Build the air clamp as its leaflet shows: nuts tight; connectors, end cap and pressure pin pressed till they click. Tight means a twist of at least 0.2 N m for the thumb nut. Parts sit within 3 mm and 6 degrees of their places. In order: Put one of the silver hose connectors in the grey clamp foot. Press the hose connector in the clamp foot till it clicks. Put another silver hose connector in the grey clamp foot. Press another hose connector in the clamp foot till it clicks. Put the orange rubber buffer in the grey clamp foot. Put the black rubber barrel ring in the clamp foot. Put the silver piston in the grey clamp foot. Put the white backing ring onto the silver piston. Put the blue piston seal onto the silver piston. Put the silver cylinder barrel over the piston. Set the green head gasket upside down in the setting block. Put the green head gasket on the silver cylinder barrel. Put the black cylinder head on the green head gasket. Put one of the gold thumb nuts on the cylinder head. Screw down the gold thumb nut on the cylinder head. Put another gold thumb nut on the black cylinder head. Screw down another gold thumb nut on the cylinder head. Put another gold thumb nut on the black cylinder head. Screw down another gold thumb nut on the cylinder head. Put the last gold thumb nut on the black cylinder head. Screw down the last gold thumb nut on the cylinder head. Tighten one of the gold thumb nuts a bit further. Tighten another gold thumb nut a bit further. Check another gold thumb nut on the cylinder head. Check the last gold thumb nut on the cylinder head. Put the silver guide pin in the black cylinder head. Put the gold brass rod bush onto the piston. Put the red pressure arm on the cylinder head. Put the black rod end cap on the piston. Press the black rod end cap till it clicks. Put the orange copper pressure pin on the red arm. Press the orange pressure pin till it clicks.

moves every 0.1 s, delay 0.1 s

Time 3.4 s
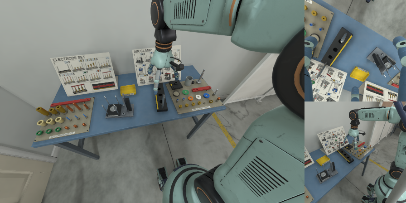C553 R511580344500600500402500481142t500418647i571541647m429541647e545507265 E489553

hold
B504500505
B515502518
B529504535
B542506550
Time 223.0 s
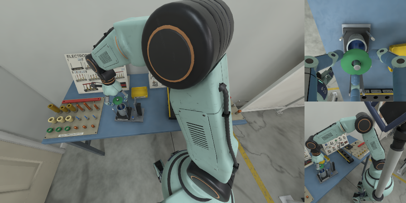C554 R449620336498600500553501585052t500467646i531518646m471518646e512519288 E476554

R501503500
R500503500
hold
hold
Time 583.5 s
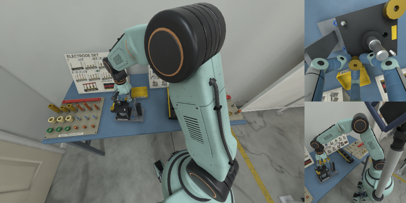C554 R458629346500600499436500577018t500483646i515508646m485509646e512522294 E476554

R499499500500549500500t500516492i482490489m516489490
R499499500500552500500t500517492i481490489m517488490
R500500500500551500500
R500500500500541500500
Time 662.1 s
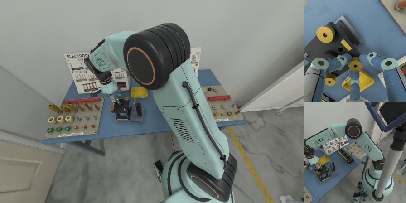C554 R440628346500600500468500595019t500484646i515508646m483509647e502529296 E476554

R500499500500522500500t500512494i486493492
R500499500500535500500i485493492m517490491
R500500500500546500500i484493491m517488490
R500500500500551500500t500513494i482492491
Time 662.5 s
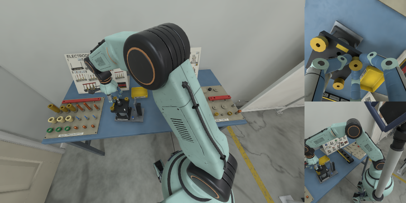C554 R440628346501600500517500599019t500484646i516508646m484511647e502529297 E476554

R501500500500553500500t500514493i480491489m519486488
R501500500500547500500t500515492i479491488
R500500500501535500500
R500500500501521500500m518486488
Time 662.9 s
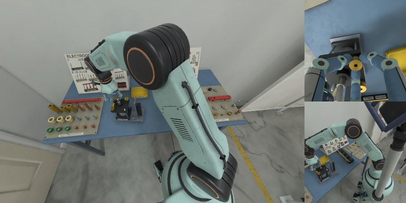C554 R440628346501600500575499566018t500484646i516508646m485510646e502529297 E476554

R501500500500508500500
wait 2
Rt500511495i485494492m513490492
Rt500503499i495498498m504497498
R500500500t500499500i501501500m499501500
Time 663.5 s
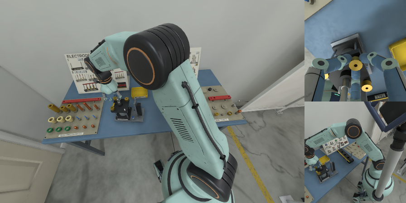C554 R440628346501600500580500560019t500483646i516508646m485510646e502529297 E476554

Rt500497500i503502500m497502500
Rt500495500i504503500m496502500
Rt500492500i506504500m494502500
Ri504503500m496501500
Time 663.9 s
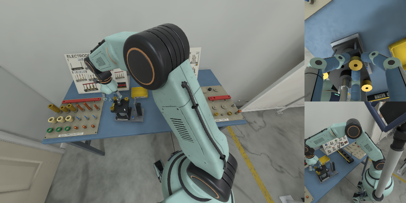C554 R440628346501600500580499560028t500479647i520511646m481512647e502529297 E476554

Rt500497500
R500500500500495500500m499500500
R500500500500475500500
R500500500500455500500
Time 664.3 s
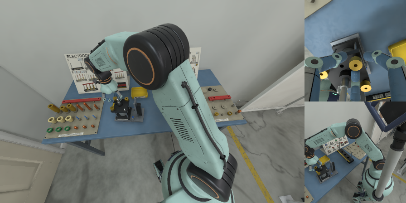C554 R440628346501600500569499573035t500474647i523513646m478513647e502529297 E476554

R500500500500446500500
R500500500500445500500
R500500500499445500500
R500500500499450500500
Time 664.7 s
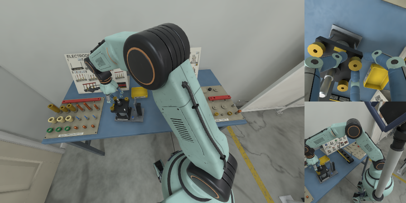C554 R440628346500600500504500600035t500474647i523513646m478513647e502529297 E476554

R500500500500471500500
hold
R500500500500499500500
hold
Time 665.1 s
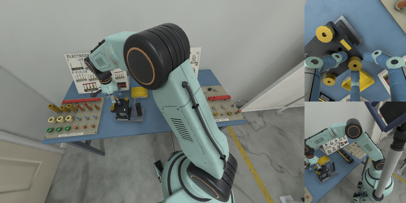C554 R440628346500600500468500595035t500474647i523513646m478513647e502529297 E476554

hold
hold
hold
Rt500505500i496498500m504497500
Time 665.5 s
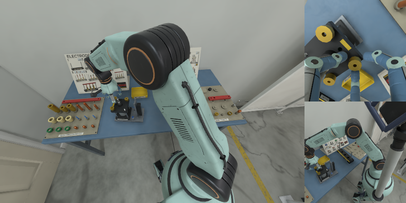C554 R440628346500600500468500595035t500474647i523513646m478513647e502529297 E476554

hold
Rt500505500i496498500m504497500
Rt500505500i496498500m505498500
Rt500505500i496498500m505498500
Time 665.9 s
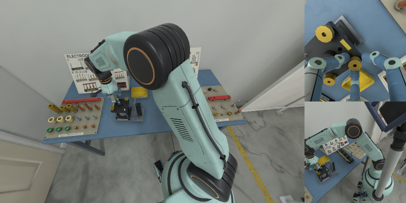C554 R440628346500600500468500595026t500480647i519511646m482510647e502529297 E476554

Rt500500499i496498500m501500500
Rt500499499i496498500
Rt500504499i498498499m505497498
R500500500500505500500t500511497i491495495m513492494
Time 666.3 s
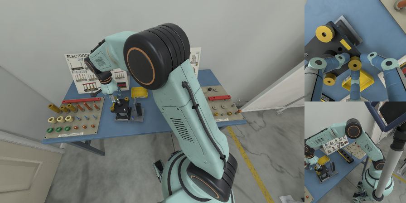C554 R440628346500600500468500595022t500481646i516509647m483510647e502529297 E476554

R500501500500518500500t500514495i486492492m517490491
R500501500500531500500t500513494
R500500500500543500500
R500500500500550500500t500513493i484493491m517488490
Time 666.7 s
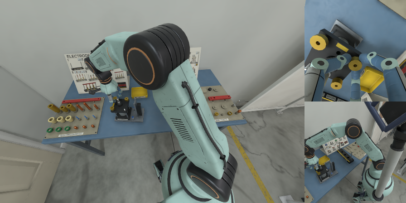C554 R440628346500600500512500599019t500483646i516508646m485511647e502529297 E476554

R499500500500552500500t500515493i481492490m518487489
R500500500500549500500t500516492i479491488m520486487
R500499500501538500500
R500499500501525500500
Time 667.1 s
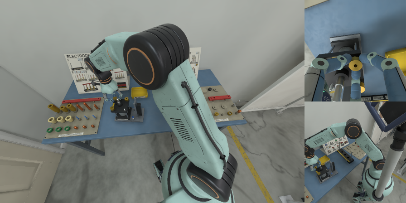C554 R440628346500600500569500573019t500484646i515508646m485510646e502529297 E476554

R500499500500513500500t500512494i484493491m515488491
Rt500511495i485494492m514489492
hold
hold
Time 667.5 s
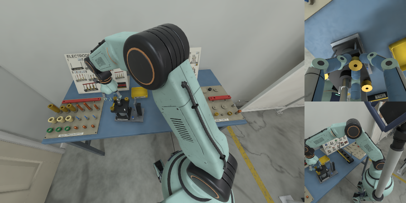C554 R440628346501600500580500560019t500483646i515509646m485510647e502529297 E476554

hold
hold
hold
Rt500508497i489496495m510492495
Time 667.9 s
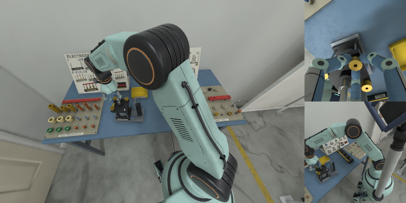C554 R440628346501600500580500560019t500483646i515509646m485510647e502529297 E476554

R500500500t500502499i497499499m503498499
Rt500499500i501501500m499501500
Rt500497500i503502500m497501500
Rt500495500i504503500m496502500
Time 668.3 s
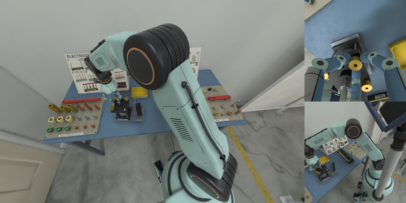C554 R440628346500600500580500560023t500482647i517509647m483512647e502529297 E476554

Rt500492500i506504500m494502500
Rt500494500i504502500
Rt500497500m498500499
R500500500500495500500
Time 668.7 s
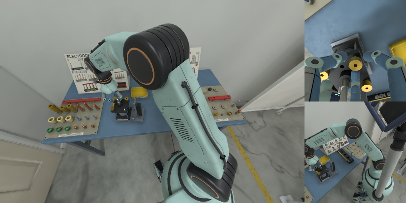C554 R440628346500600500580500560035t500474647i522513647m478514647e502529297 E476554

R500500500500474500500
R500500500500454500500
R501500500500446500500
R501500500500445500500
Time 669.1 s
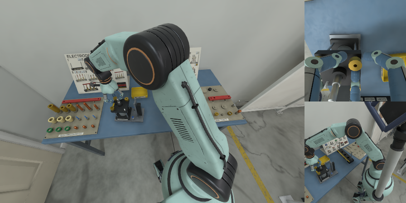C554 R440628346500600500544500590035t500474647i522513646m478513646e502529297 E476554

R501500500500445500500
R500500500499451500500
R500500500499471500500
hold
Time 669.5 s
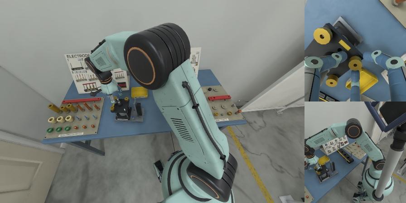C554 R440628346500600500471500596035t500474647i522513646m478513646e502529297 E476554

hold
hold
hold
Rt500504500i497499500m502498500
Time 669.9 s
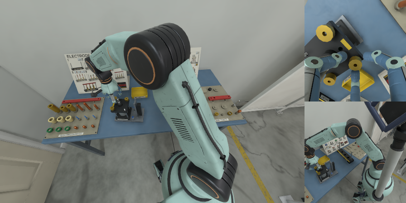C554 R440628346500600500468500595035t500474647i522513646m478513646e502529297 E476554

Rt500505500i496498500m503498500
Rt500505500i496498500m503498500
Rt500505500i496498500m504498500
Rt500505500i496498500m504498500
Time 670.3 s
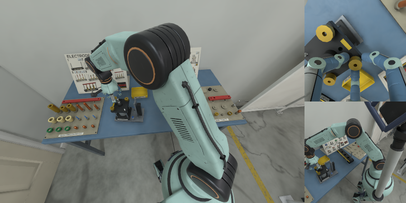C554 R440628346500600500468500595027t500479647i519511647m481511646e502529297 E476554

Rt500505500i496498500m504498500
Rt500500499i496497500m504498500
R500500500t500506497i494496497m506496497
Rt500512494i486492492m513492492
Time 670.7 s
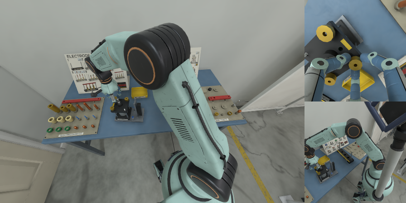C554 R440628346500600500468500595022t500481647i516509647m484510647e502529297 E476554

Rt500518492i480489487m519488488
Rt500517492
Rm518489489
hold
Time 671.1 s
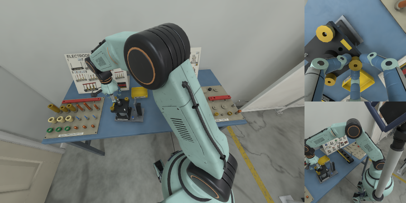C554 R440628346500600500468500595018t500483646i515509646m485509646e502529297 E476554

R500499500501511500500
R500499500501525500500
R500499500500538500500
R500499500500548500500
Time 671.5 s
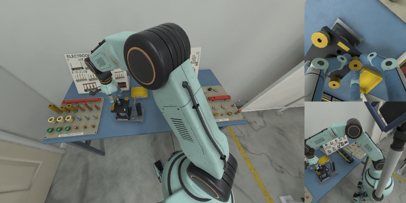C554 R440628346500600500493500600018t500483646i515509646m485509646e502529297 E476554

R500499500500552500500
R500499499500552500500
R500499499500543500500
R500499499500533500500
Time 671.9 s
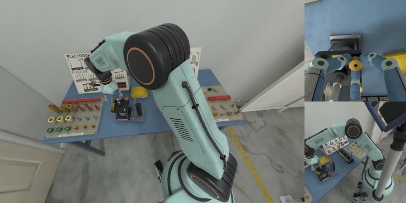C554 R440628346500600500568500573018t500484646i515509646m485509646e502529297 E476554

R500499499500519500500
R500499499501507500500
hold
hold
